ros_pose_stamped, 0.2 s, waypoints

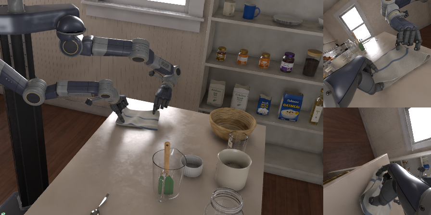R 222 399 18, 18 38 -91, -93 38 -3, 47, tips 11 4 124, 21 86 125, 7 44 68, -10 41 60, -21 41 54. L 253 565 27, 17 -37 -91, -73 57 -37, 21, tips 15 -21 125, 15 -72 125, 6 -43 74, -10 -40 65, -22 -39 59. Camera 1602 -217 904, -75 46 -48, 48 87 7
right_pose: {position: {x: 0.2215, y: 0.3993, z: 0.0181}, orientation: {x: -0.548, y: 0.808, z: 0.110, w: 0.188}}
right_gripper: {position: 0.0466}
right_thumb: {thumb_x: 0.0114, thumb_y: 0.0035, thumb_z: 0.1241}
right_index: {index_x: 0.0206, index_y: 0.0862, index_z: 0.1254}
right_middle: {middle_x: 0.0066, middle_y: 0.0441, middle_z: 0.0675}
right_ring: {ring_x: -0.0096, ring_y: 0.0414, ring_z: 0.0598}
right_little: {little_x: -0.0214, little_y: 0.0405, little_z: 0.0543}
left_pose: {position: {x: 0.2527, y: 0.5653, z: 0.0268}, orientation: {x: 0.412, y: -0.887, z: 0.209, w: 0.002}}
left_gripper: {position: 0.0215}
left_thumb: {thumb_x: 0.0149, thumb_y: -0.0212, thumb_z: 0.1247}
left_index: {index_x: 0.0150, index_y: -0.0720, index_z: 0.1250}
left_middle: {middle_x: 0.0063, middle_y: -0.0434, middle_z: 0.0738}
left_ring: {ring_x: -0.0102, ring_y: -0.0405, ring_z: 0.0655}
left_little: {little_x: -0.0216, little_y: -0.0390, little_z: 0.0595}

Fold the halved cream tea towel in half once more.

right_pose: {position: {x: 0.2218, y: 0.3995, z: 0.0142}, orientation: {x: -0.549, y: 0.807, z: 0.105, w: 0.189}}
right_gripper: {position: 0.0549}
right_index: {index_x: 0.0140, index_y: 0.1042, index_z: 0.1219}
right_ring: {ring_x: -0.0097, ring_y: 0.0413, ring_z: 0.0590}
right_little: {little_x: -0.0211, little_y: 0.0405, little_z: 0.0544}
left_pose: {position: {x: 0.2528, y: 0.5659, z: 0.0245}, orientation: {x: 0.412, y: -0.887, z: 0.209, w: 0.002}}
left_gripper: {position: 0.0256}
left_thumb: {thumb_x: 0.0131, thumb_y: -0.0167, thumb_z: 0.1251}
left_index: {index_x: 0.0151, index_y: -0.0722, index_z: 0.1248}
left_middle: {middle_x: 0.0063, middle_y: -0.0436, middle_z: 0.0741}
left_ring: {ring_x: -0.0104, ring_y: -0.0403, ring_z: 0.0655}
left_little: {little_x: -0.0206, little_y: -0.0392, little_z: 0.0595}
